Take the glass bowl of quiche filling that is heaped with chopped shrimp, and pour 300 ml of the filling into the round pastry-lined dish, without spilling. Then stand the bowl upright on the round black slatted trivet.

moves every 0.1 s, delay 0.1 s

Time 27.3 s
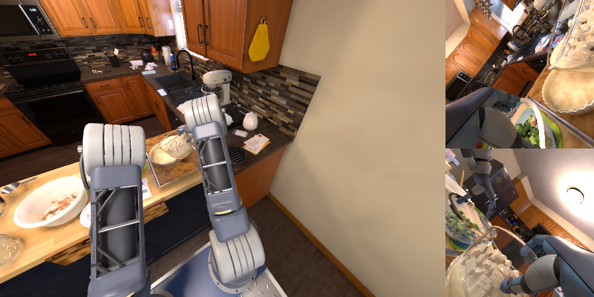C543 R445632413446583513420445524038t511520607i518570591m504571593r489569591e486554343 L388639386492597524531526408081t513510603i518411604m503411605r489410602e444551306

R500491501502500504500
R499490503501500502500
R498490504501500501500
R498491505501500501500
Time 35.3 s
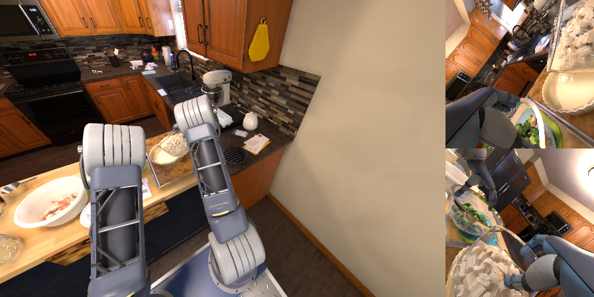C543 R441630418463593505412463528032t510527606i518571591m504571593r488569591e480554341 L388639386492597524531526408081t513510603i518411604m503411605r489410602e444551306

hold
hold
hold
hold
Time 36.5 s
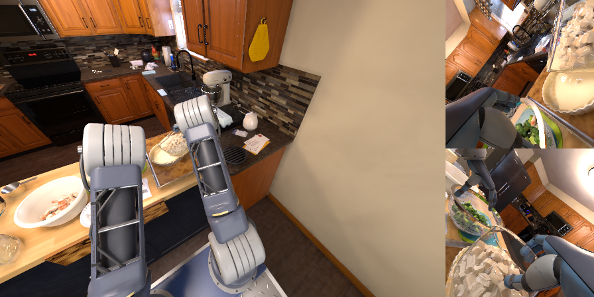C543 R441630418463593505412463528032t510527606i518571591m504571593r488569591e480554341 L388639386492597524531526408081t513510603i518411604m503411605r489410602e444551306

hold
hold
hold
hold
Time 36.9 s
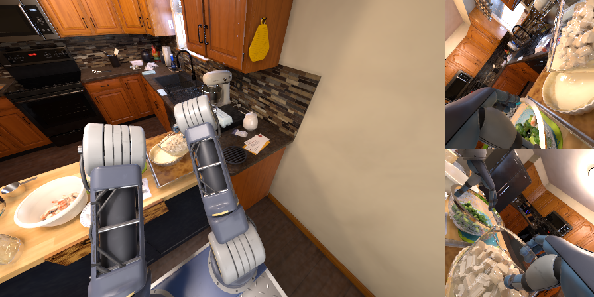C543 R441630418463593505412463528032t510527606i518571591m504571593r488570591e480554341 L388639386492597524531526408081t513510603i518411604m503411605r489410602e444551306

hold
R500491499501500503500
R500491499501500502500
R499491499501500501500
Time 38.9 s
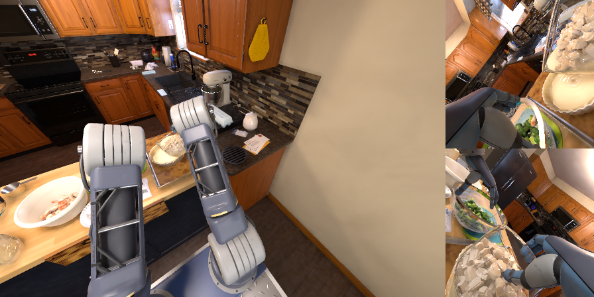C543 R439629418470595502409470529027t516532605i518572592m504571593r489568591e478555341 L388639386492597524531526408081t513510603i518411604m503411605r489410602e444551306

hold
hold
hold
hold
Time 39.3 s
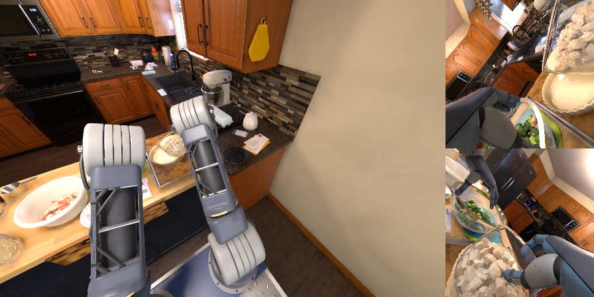C543 R439629418470595502409470529027t516532605i518572592m504571593r489568591e478555341 L388639386492597524531526408081t513510603i518411604m503411605r489410602e444551306

hold
hold
hold
hold
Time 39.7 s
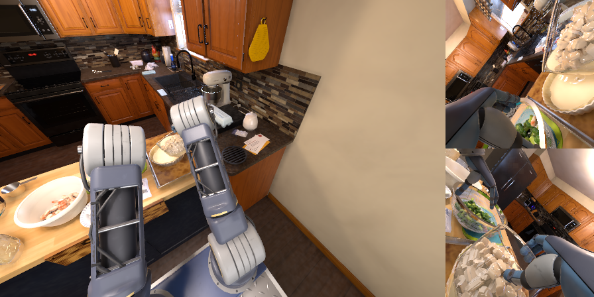C543 R439629418470595502409470529027t516532605i518572592m504571593r489568591e478555341 L388639386492597524531526408081t513510603i518411604m503411605r489410602e444551306

hold
hold
hold
hold
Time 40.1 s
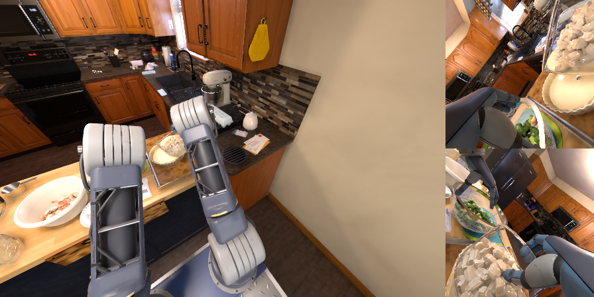C543 R439629418470595502409470529027t516532605i518572592m504571593r489568591e478555341 L388639386492597524531526408081t513510603i518411604m503411605r489410602e444551306

hold
hold
hold
hold
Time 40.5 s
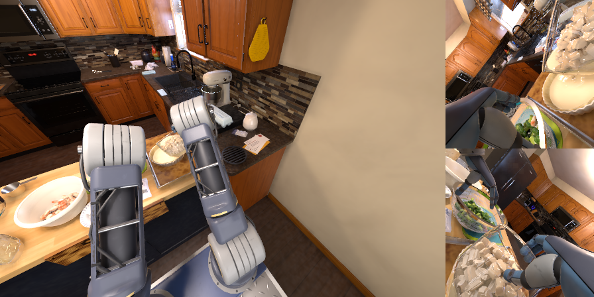C543 R439629418470595502409470529027t516532605i518572592m504571593r489568591e478555341 L388639386492597524531526408081t513510603i518411604m503411605r489410602e444551306

hold
hold
hold
hold
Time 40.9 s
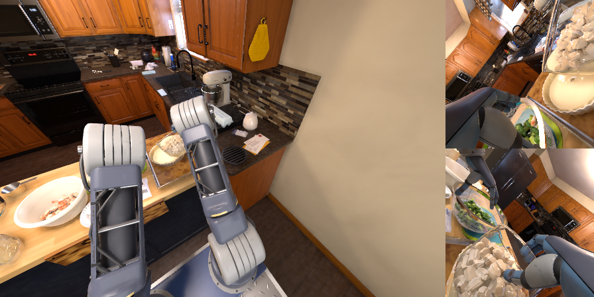C543 R439629418470595502409470529027t516532605i518572592m504571593r489568591e478555341 L388639386492597524531526408081t513510603i518411604m503411605r489410602e444551306

hold
hold
hold
hold
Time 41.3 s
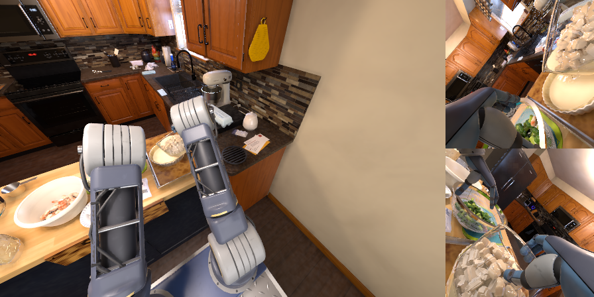C543 R439629418470595502409470529027t516532605i518572592m504571593r489568591e478555341 L388639386492597524531526408081t513510603i518411604m503411605r489410602e444551306

hold
hold
hold
hold
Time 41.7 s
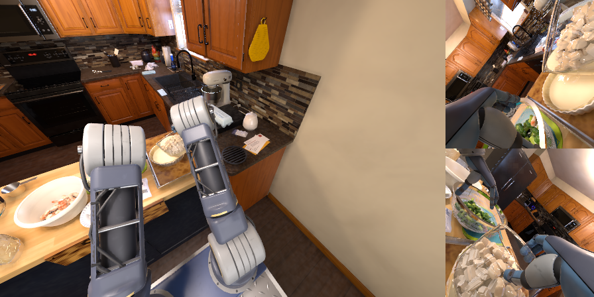C543 R439629418470595502409470529027t516532605i518572592m504571593r489568591e478555341 L388639386492597524531526408081t513510603i518411604m503411605r489410602e444551306

hold
hold
hold
hold
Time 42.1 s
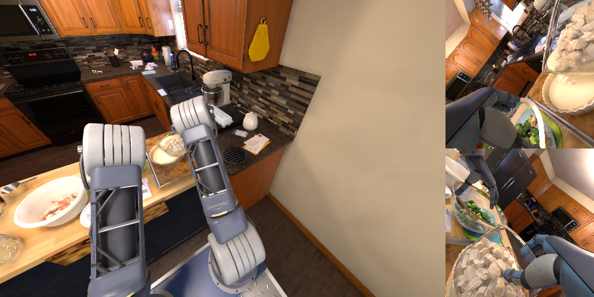C543 R439629418470595502409470529027t516532605i518572592m504571593r489568591e478555341 L388639386492597524531526408081t513510603i518411604m503411605r489410602e444551306

hold
hold
hold
hold
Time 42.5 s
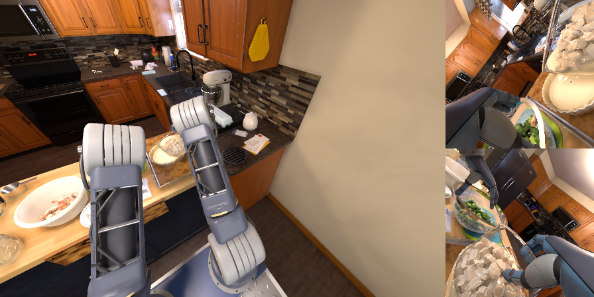C543 R439629418470595502409470529027t516532605i518572592m504571593r489568591e478555341 L388639386492597524531526408081t513510603i518411604m503411605r489410602e444551306

hold
hold
hold
hold
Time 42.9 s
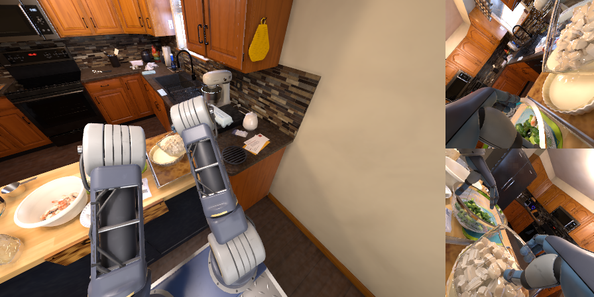C543 R439629418470595502409470529027t516532605i518572592m504571593r489568591e478555341 L388639386492597524531526408081t513510603i518411604m503411605r489410602e444551306

hold
hold
hold
hold
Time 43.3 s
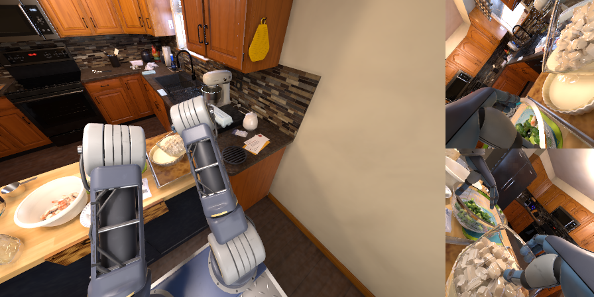C543 R439629418470595502409470529027t516532605i518572592m504571593r489568591e478555341 L388639386492597524531526408081t513510603i518411604m503411605r489410602e444551306

hold
hold
hold
hold
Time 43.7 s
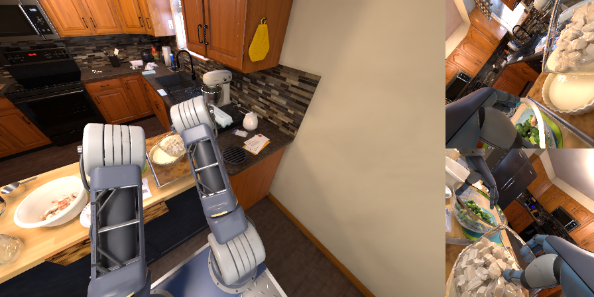C543 R439629418470595502409470529027t516532605i518572592m504571593r489568591e478555341 L388639386492597524531526408081t513510603i518411604m503411605r489410602e444551306

hold
hold
hold
hold
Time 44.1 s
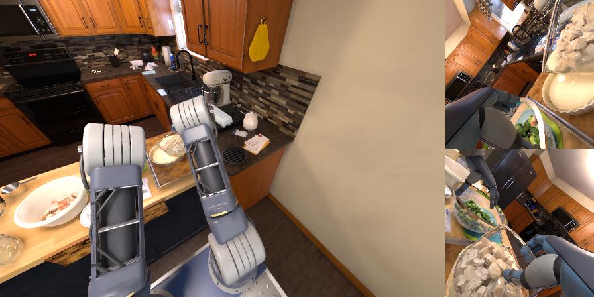C543 R439629418470595502409470529027t516532605i518572592m504571593r489568591e478555341 L388639386492597524531526408081t513510603i518411604m503411605r489410602e444551306

hold
hold
hold
hold
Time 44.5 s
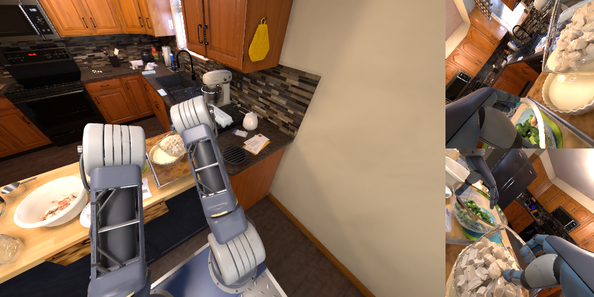C543 R439629418470595502409470529027t516532605i518572592m504571593r489568591e478555341 L388639386492597524531526408081t513510603i518411604m503411605r489410602e444551306

hold
hold
hold
hold
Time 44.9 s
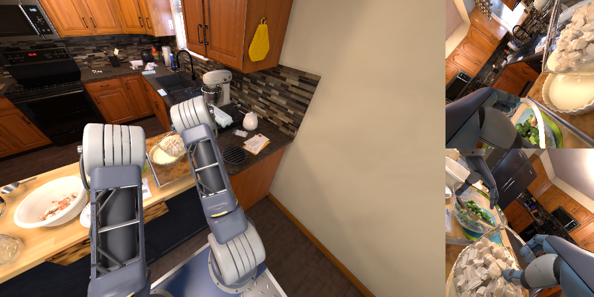C543 R439629418470595502409470529027t516532605i518572592m504571593r489568591e478555341 L388639386492597524531526408081t513510603i518411604m503411605r489410602e444551306

hold
hold
hold
hold
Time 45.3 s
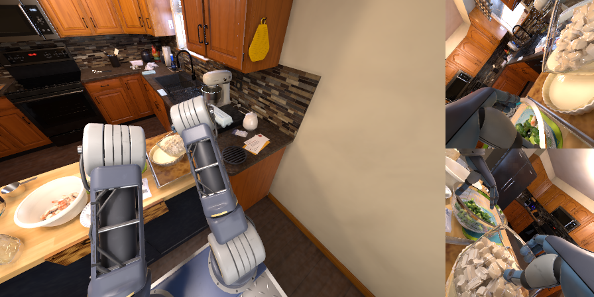C543 R439629418470595502409470529027t516532605i518572592m504571593r489568591e478555341 L388639386492597524531526408081t513510603i518411604m503411605r489410602e444551306

hold
hold
hold
hold
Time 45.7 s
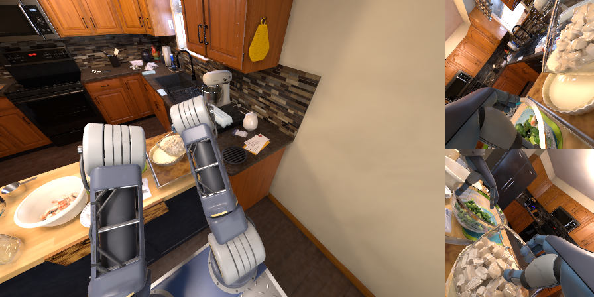C543 R439629418469595502409470529027t516532605i518572592m504571593r489568591e478555341 L388639386492597524531526408081t513510603i518411604m503411605r489410602e444551306

hold
hold
hold
hold
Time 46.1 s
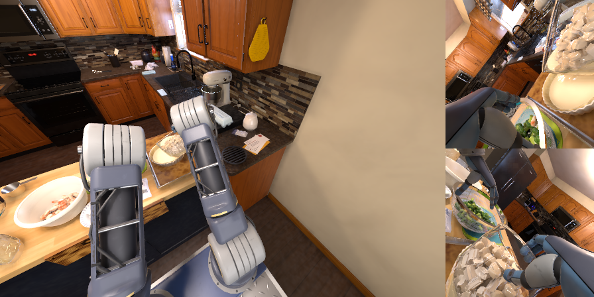C543 R439629418469595502409470529027t516532605i518572592m504571593r489568591e478555341 L388639386492597524531526408081t513510603i518411604m503411605r489410602e444551306

hold
hold
R501491499501500503500
R501490500501500502500
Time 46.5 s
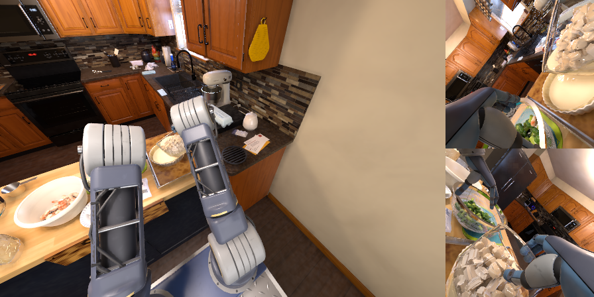C543 R439629418470595502409470529027t516532605i518572592m504571593r489568591e478555341 L388639386492597524531526408081t513510603i518411604m503411605r489410602e444551306

R500490500501500501500
R500490500501501501500
R501490500500501501500
R501490500500500501500
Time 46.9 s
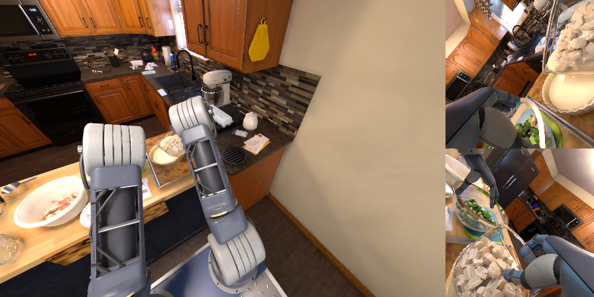C543 R439629419473596501408474530027t516532605i518572592m504571593r489569591e477555340 L388639386492597524531526408081t513510603i518411604m503411605r489410602e444551306

R500491499
R500491499501500502500
hold
hold
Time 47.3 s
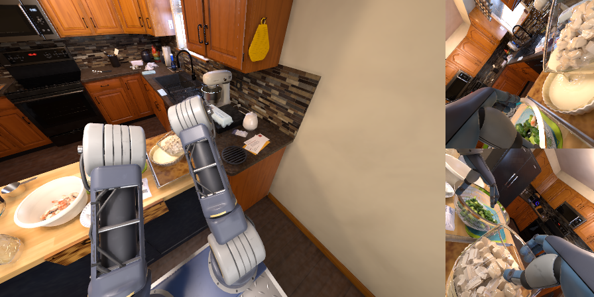C543 R439628419475597500408477530026t516532605i518572592m504571593r489569591e476555340 L388639386492597524531526408081t513510603i518411604m503411605r489410602e444551306

hold
hold
hold
hold
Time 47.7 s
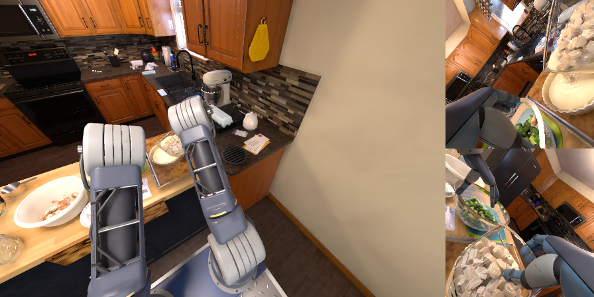C543 R439628419475597500408477530026t516532605i518572592m504571593r489569591e476555340 L388639386492597524531526408081t513510603i518411604m503411605r489410602e444551306

hold
hold
hold
hold
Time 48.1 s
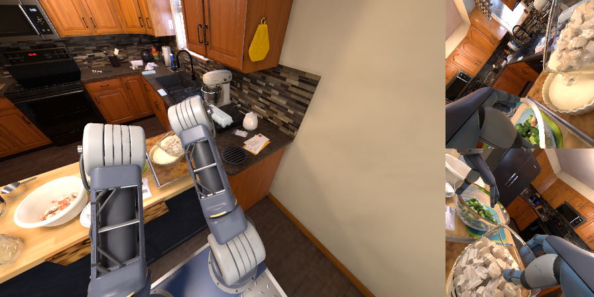C543 R439628419475597500408477530026t516532605i518572592m504571593r489569591e476555340 L388639386492597524531526408081t513510603i518411604m503411605r489410602e444551306

hold
hold
hold
hold
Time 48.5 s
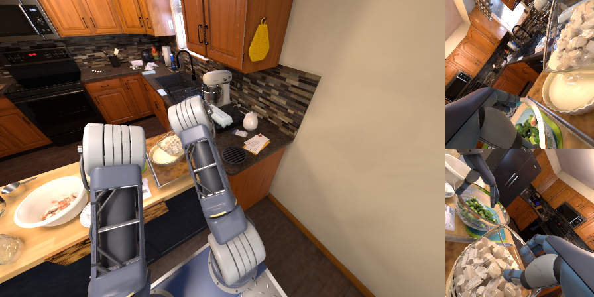C543 R439628419475597500408477530026t516532605i518572592m504571593r489569591e476555340 L388639386492597524531526408081t513510603i518411604m503411605r489410602e444551306

hold
hold
hold
hold
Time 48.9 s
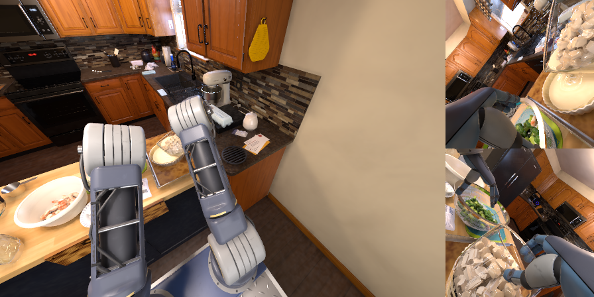C543 R439628419475597500408477530027t516532605i518572592m504571593r489569591e476555340 L388639386492597524531526408081t513510603i518411604m503411605r489410602e444551306

hold
hold
hold
hold
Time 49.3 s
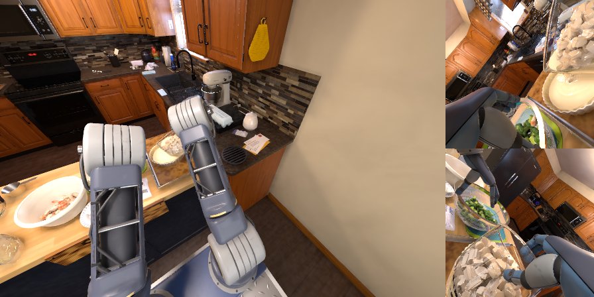C543 R439628419475597500408477530027t516532605i518572592m504571593r489569591e476555340 L388639386492597524531526408081t513510603i518411604m503411605r489410602e444551306

hold
hold
hold
hold
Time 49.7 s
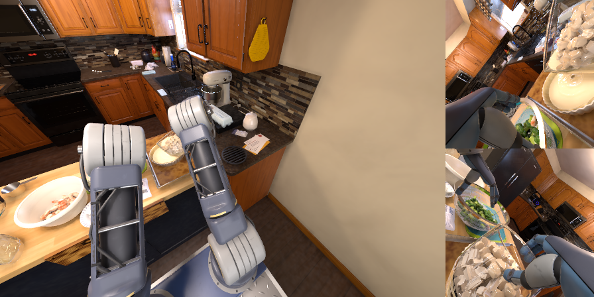C543 R439628419475597500408477530027t516532605i518572592m504571593r489569591e476555340 L388639386492597524531526408081t513510603i518411604m503411605r489410602e444551306

hold
hold
hold
hold
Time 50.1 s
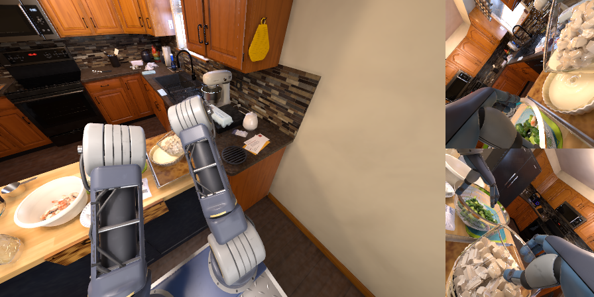C543 R439628419475597500408477530027t516532605i518572592m504571593r489569591e476555340 L388639386492597524531526408081t513510603i518411604m503411605r489410602e444551306

hold
hold
hold
hold
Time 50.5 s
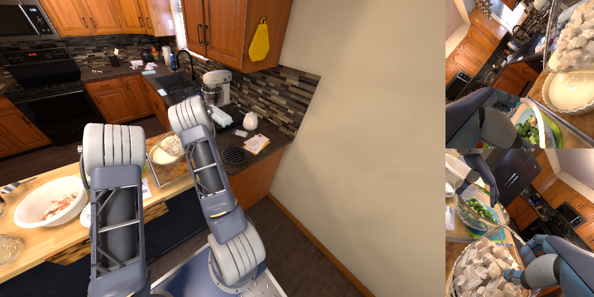C543 R439628419475597500408477530027t516532605i518572592m504571593r489569591e476555340 L388639386492597524531526408081t513510603i518411604m503411605r489410602e444551306

hold
hold
hold
hold
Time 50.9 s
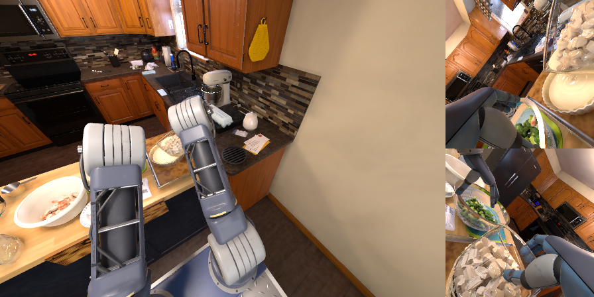C543 R439628419475597500408477530027t516532605i518572592m504571593r489569591e476555340 L388639386492597524531526408081t513510603i518411604m503411605r489410602e444551306

hold
hold
hold
hold
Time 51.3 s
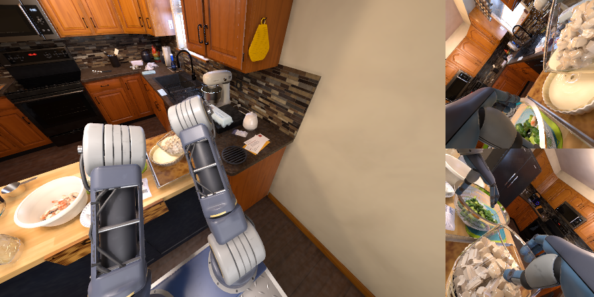C543 R439628419475597500408477530027t516532605i518572592m504571593r489569591e476555340 L388639386492597524531526408081t513510603i518411604m503411605r489410602e444551306

hold
hold
hold
hold
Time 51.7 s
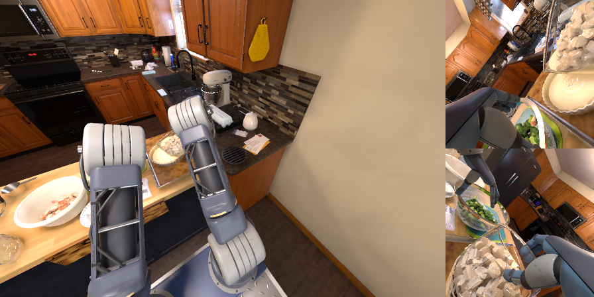C543 R439628419475597500408477530027t516532605i518572592m504571593r489569591e476555340 L388639386492597524531526408081t513510603i518411604m503411605r489410602e444551306

hold
hold
hold
hold
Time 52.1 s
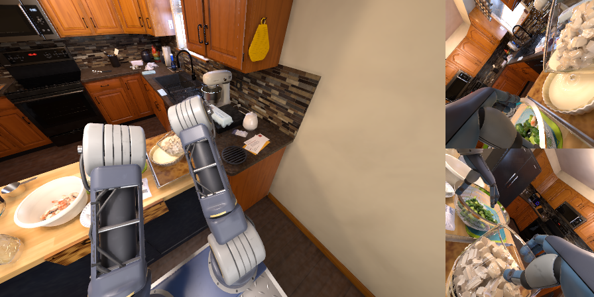C543 R439628419475597500408477530027t516532605i519572592m504571593r489569591e476555340 L388639386492597524531526408081t513510603i518411604m503411605r489410602e444551306

hold
hold
hold
hold
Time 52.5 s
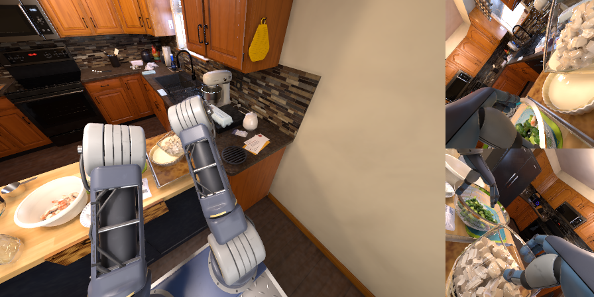C543 R439628419475597500408477530027t516532605i518572592m504571593r489569591e476555340 L388639386492597524531526408081t513510603i518411604m503411605r489410602e444551306

hold
hold
hold
hold
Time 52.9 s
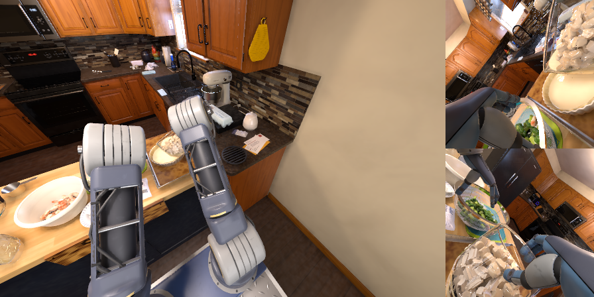C543 R439628419475597500408477530027t516532605i519572592m504571593r489569591e476555340 L388639386492597524531526408081t513510603i518411604m503411605r489410602e444551306

hold
hold
hold
hold
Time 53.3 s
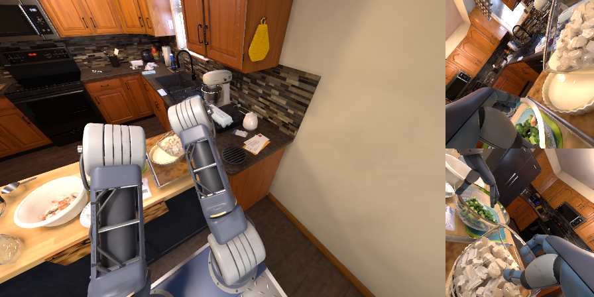C543 R439628419475597500408477530027t516532605i519572592m504571593r489569591e476555340 L388639386492597524531526408081t513510603i518411604m503411605r489410602e444551306

hold
hold
hold
hold
